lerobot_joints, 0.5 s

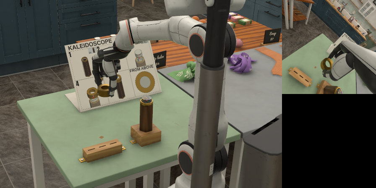R joints 12 -5 115 -5 39 -18, 592 -76 242, 0 -1 -100, 99 -11 0, 32, tips 21 29 176, 22 102 178, 9 64 89, -15 61 79, -31 59 72. Torso joints 519. Camera -621 920 1043, 63 -62 -47, -69 -72 2
{"j1.pos": 11.6, "j2.pos": -5.4, "j3.pos": 115.1, "j4.pos": -5.0, "j5.pos": 38.8, "j6.pos": -18.4, "grip.pos": 24, "thumb_x.pos": 21.5, "thumb_y.pos": 29.2, "thumb_z.pos": 176.5, "index_x.pos": 21.7, "index_y.pos": 101.7, "index_z.pos": 178.2, "middle_x.pos": 9.1, "middle_y.pos": 63.6, "middle_z.pos": 88.8, "ring_x.pos": -14.6, "ring_y.pos": 61.0, "ring_z.pos": 79.3, "little_x.pos": -31.1, "little_y.pos": 59.4, "little_z.pos": 71.8, "t1.pos": 519.2}

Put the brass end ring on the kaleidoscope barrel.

{"j1.pos": 22.6, "j2.pos": -5.5, "j3.pos": 113.8, "j4.pos": 14.1, "j5.pos": 48.8, "j6.pos": -58.8, "grip.pos": 13, "thumb_x.pos": 22.5, "thumb_y.pos": 45.8, "thumb_z.pos": 173.6, "index_x.pos": 23.4, "index_y.pos": 85.4, "index_z.pos": 175.2, "middle_x.pos": 9.1, "middle_y.pos": 63.6, "middle_z.pos": 88.7, "ring_x.pos": -15.0, "ring_y.pos": 61.5, "ring_z.pos": 79.0, "little_x.pos": -30.3, "little_y.pos": 59.0, "little_z.pos": 72.2, "t1.pos": 519.3}
